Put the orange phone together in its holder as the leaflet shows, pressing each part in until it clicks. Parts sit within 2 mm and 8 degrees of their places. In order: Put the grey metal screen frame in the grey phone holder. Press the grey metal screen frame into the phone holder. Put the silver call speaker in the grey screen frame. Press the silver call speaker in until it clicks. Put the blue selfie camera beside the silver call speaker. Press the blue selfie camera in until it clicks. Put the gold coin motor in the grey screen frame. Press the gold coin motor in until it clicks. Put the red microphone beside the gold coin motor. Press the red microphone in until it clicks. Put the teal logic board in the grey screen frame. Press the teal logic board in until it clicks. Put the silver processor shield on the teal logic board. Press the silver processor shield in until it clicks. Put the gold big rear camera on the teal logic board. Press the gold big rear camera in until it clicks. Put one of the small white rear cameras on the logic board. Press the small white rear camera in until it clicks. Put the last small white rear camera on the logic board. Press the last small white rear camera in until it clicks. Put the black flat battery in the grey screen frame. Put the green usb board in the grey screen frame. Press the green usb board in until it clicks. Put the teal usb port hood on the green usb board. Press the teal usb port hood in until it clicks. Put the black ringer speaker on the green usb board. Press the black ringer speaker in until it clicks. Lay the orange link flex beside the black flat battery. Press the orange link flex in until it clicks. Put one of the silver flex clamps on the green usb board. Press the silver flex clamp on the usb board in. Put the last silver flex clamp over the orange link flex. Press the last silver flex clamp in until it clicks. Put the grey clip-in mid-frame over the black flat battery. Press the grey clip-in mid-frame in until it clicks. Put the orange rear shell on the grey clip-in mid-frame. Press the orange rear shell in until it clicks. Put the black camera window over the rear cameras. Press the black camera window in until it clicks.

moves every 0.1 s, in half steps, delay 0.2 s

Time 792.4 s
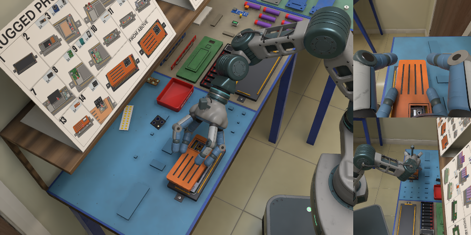C554 R494743392455552427458560568087t500450658i550500657m500557658r443500658e578676434

Rr547500485
R500502500500498500500m500454485
R500508500m500453485r548500484
R498514501
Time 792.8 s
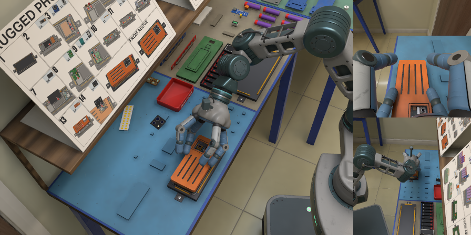C554 R495743392457552426457560567087t500450658i550500657m500557658r443500658e578677434

R498514501m500452484
R500512500
R500510500
R500508500
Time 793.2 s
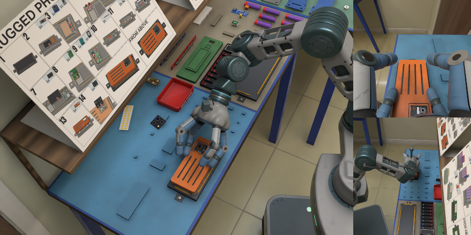C554 R495746392457552426457560567087t500450658i550500657m500557658r443500658e577678435

hold
R500502500
R500502500
hold
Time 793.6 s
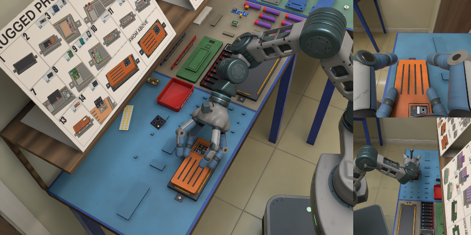C554 R495747392457552426457560567087t500450658i550500657m500557658r443500658e576678435

hold
Rt500493500i507500500m500458487r543500487
Rt500484500i516500500m500466492r534500492
Rt500486500m500468492r533500492
Rm500469493r531500493
Rm500471493r530500493
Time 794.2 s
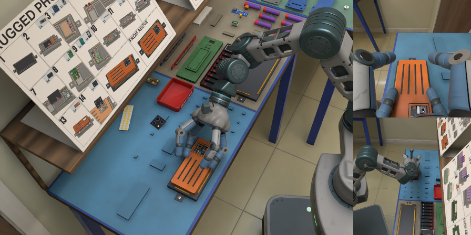C554 R495747392457552426457560567095t500443658i556500657m500557658r443500658e576678435

Rm500472494r528500494
Rm500474494r526500494
Rm500476495r525500495
Rm500477495r523500495
Rm500479496r521500496
Rm500480496r520500496
Rm500482496r518500496
Rm500484497r516500497
Rm500485497r514500497
Rm500487498r513500498
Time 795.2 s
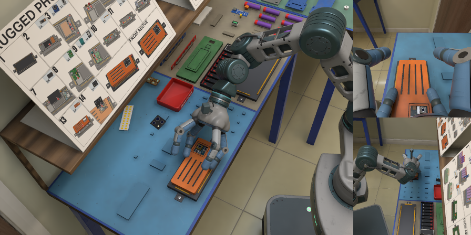C554 R495748392457552426457560567103t500435658i565500657m500557657r443500657e576678435

Rm500488498r511500498
Rm500490499r510500499
Rm500492499r508500499
Rm500493500r506500500
Rm500495500r504500500
Rm500496500r503500500
Rm500498500r501500500
Rm500500501r499500500
Rm500502500r498500501
Rm500503500r496500501
Rm500505500r495500501
Rm500506500r493500500
Rm500506500r493500500
Rm500506500r492500499
Rm500505500r493500499
R500500500m500504500r494500499
